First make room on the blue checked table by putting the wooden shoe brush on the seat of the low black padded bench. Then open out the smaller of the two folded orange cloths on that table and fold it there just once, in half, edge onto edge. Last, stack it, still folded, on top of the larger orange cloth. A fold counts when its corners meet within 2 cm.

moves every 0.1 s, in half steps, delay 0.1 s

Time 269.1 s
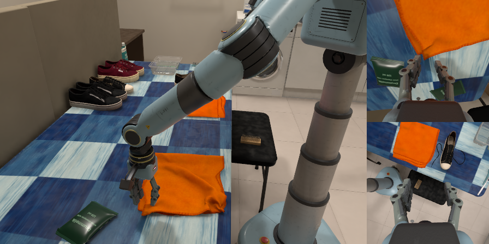C529 R581565628458590492473496596075e646547572 L472643396501600499593499463034e530532385

L490502497500508502500
L500500498
hold
L500500502500498500492
L504512512500488500500
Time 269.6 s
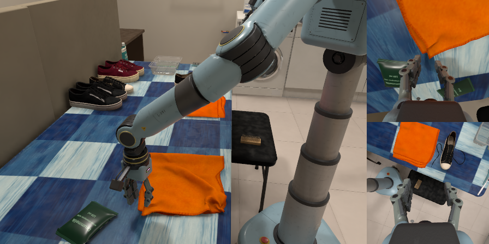C529 R581565628458590492472496596075e646547572 L469643396500600500591500458034e530535388

L509526519500480500500
L509534521500478500500
L507534517500482500500
L501532510
L501528504
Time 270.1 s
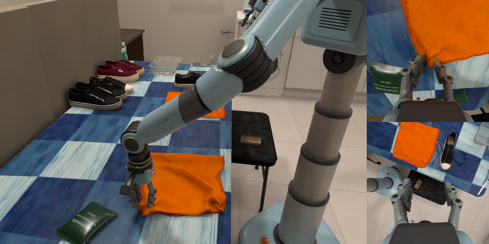C529 R581565628458590492473496596075e646547572 L471651400501600500596499472026e531542392

L502518500
L502506500498500502500
hold
hold
hold
